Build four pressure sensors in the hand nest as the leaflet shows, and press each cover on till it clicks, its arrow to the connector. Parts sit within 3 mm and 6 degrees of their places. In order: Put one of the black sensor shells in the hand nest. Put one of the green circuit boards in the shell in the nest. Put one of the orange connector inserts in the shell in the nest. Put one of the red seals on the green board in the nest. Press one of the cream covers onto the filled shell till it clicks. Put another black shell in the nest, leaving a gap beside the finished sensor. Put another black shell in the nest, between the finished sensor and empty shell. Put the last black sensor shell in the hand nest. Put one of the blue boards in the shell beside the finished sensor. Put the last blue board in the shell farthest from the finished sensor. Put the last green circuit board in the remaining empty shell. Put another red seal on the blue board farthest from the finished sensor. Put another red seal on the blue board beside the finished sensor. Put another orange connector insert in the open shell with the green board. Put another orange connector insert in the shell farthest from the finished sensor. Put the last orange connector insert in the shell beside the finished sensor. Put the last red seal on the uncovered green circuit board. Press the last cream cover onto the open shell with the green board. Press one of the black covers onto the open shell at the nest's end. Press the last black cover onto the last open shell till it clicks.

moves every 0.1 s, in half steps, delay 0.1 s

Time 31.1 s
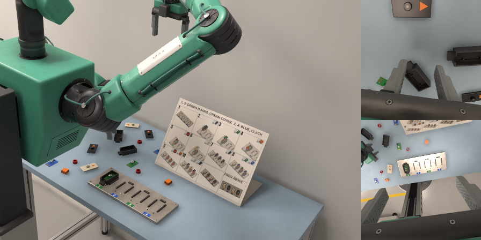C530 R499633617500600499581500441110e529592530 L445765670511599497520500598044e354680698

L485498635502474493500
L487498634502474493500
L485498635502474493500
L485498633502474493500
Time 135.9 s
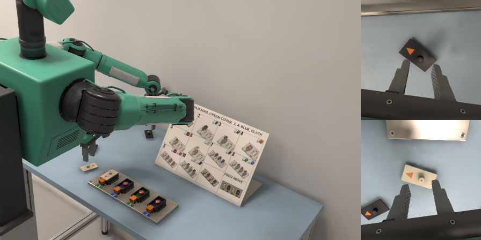C530 R426769627500600500460500409035e512691600 L484770701500600500566500425035e399679687

hold
R500500497
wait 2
R500498497
hold
R499502499
R494520500
R492538500
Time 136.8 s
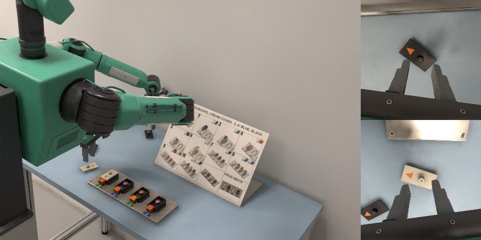C530 R426770627500600500460500409035e513691600 L484770701500600500566500425035e399679687

R493544501
R494540500
R499530499
R500518497500500500465
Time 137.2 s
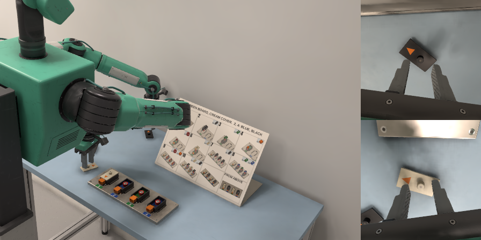C530 R425779627500600500460500409035e510696600 L484770701500600500566500425035e399679687

R501508499
hold
hold
R499496499
R500472497
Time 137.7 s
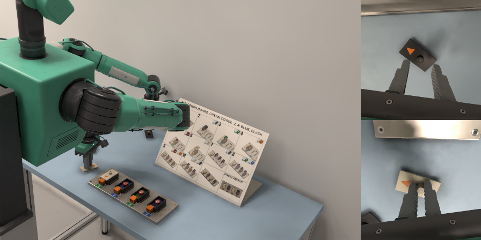C530 R425781627500600500460500409011e509698600 L484770701500600500566500425035e399679687

R503442494500504500500
R517418486501524499500
R532414473500546500500
R549440462500568500500
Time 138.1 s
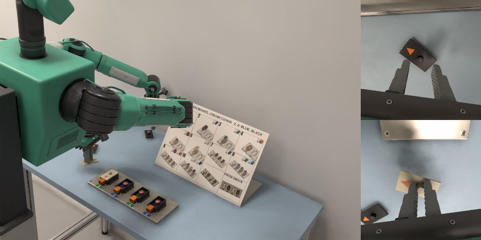C530 R427771626500600500453500412011e513693599 L484770701500600500566500425035e399679687

R559476452500582500500e558508436
R564496451499590499500
R562500452499590499500
R564500451500590500500
